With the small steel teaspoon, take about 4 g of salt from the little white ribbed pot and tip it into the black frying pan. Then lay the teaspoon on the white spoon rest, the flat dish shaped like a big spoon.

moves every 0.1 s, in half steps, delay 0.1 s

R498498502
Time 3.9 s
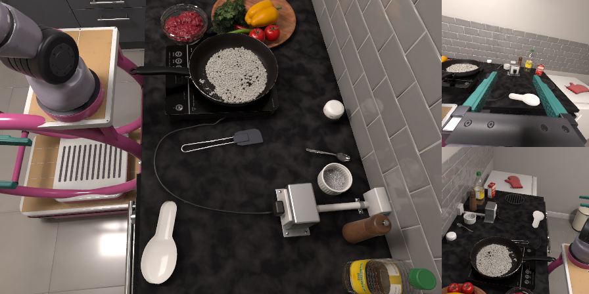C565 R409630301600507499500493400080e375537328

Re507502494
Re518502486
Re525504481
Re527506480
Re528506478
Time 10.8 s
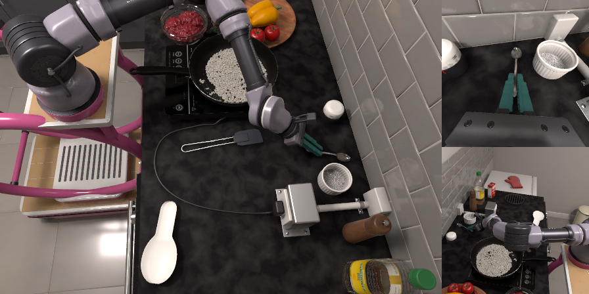C565 R586705341577560479474500404007e491620426

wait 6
R496482501495498505500
R496466499492498512500e495458497
R495448495488498521500e493426485
R492438491485496526500
R489428486484494530500
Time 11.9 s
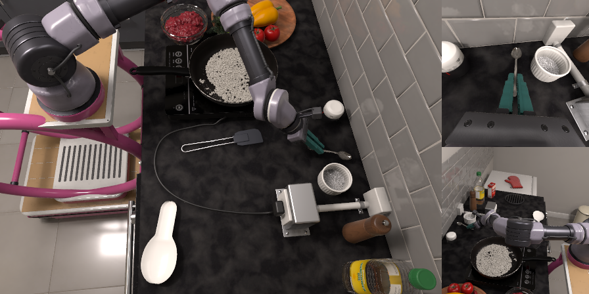C565 R586699340572566477476493403007e490611425

R488426482482494530500e482392453
R487424478482492530500e482420463
R487428476482490530500e488458482
R481436469482490530500
R477446466482488530500
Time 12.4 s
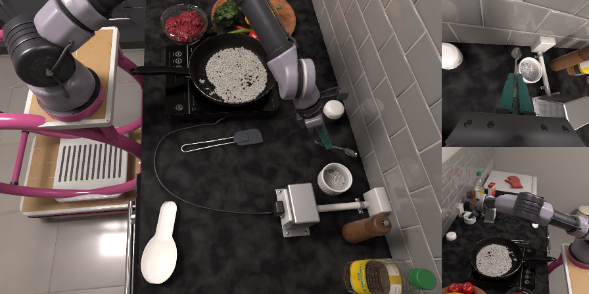C565 R583680335554579470488472405007e486588416

R474454460482488532500
R473464459482486530500
R473476459484484530500
R473488459484484530500
R478502462483484528500
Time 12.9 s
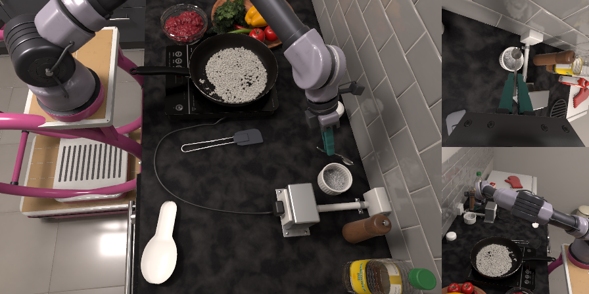C565 R577669325535586462510456411007e487589413

R485512466485484528500
R491520475487484525500
R494520483490486520500
R498516492493488516500
R499510496496492509500
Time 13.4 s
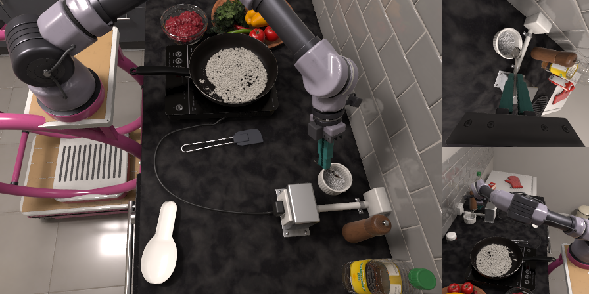C565 R574673317519587454534450420007e492595409

R498504498497496505500
hold
R498496500
hold
R498498500
R500506498501502504500
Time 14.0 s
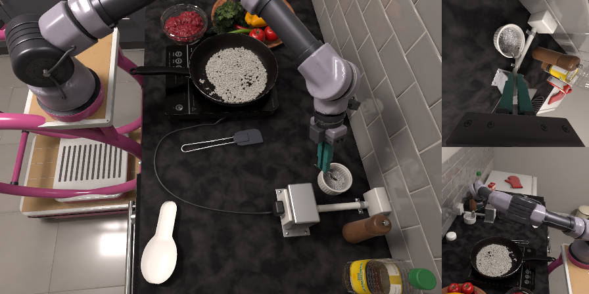C565 R574675316517587453540451423007e493597408

R503518495502504508500
R505528493502504512500
R503532495502504512500
R502530498502502508500
R500526500
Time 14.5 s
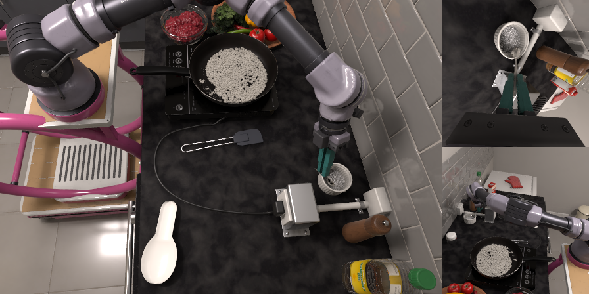C565 R575681314509588454541455421007e497604404

R498518502499500496500
R495514507498500492500
R495512513497500484500
R495510517496500478500
R500508522496500478500
